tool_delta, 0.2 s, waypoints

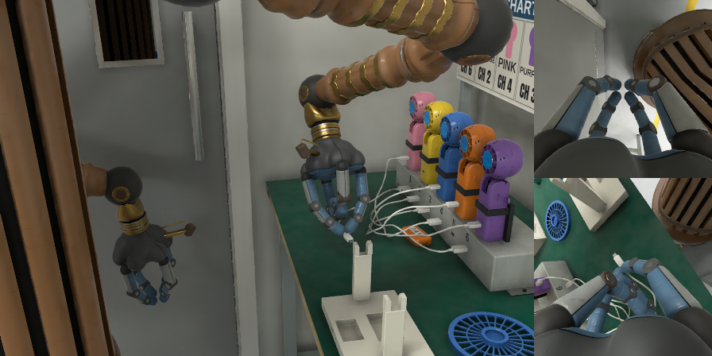R 134 512 981, 13 81 -57, -18 59 79, 0, tips 0 34 115, 9 1 176, -1 -8 139, -8 1 177. L -276 716 1075, 13 99 9, 82 -6 -57, 16, tips 0 18 179, 18 0 178, 0 -18 179, -17 0 178. Base. Camera 1386, -1 38 93, 100 4 0

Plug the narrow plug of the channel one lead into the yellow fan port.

R489501478500483476500t500499505i489499493m501494491r512501492 L500500500500500500499t500500500i500500500m500500500r500500500 B500500500
